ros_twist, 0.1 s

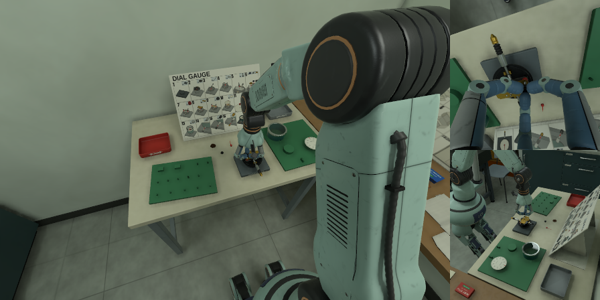R 447 -29 84, 0 0 -100, 71 71 0, 8, tips 0 -12 133, 10 6 133, -10 6 133. Base. Head -17 50. Camera 48 187 649, 62 -19 -77, -29 -96 0

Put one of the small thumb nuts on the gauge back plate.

twist: {linear: {x: 0.000, y: 0.000, z: -0.011}, angular: {x: 0.00, y: 0.00, z: 0.00}}
gripper: {position: 0.000}
thumb: {thumb_x: 0.000, thumb_y: 0.000, thumb_z: 0.000}
index: {index_x: 0.000, index_y: 0.000, index_z: 0.000}
middle: {middle_x: 0.000, middle_y: 0.000, middle_z: 0.000}
cmd_vel: {linear: {x: 0.000, y: 0.000}, angular: {z: 0.00}}
head: {pan: 0.00, tilt: 0.00}
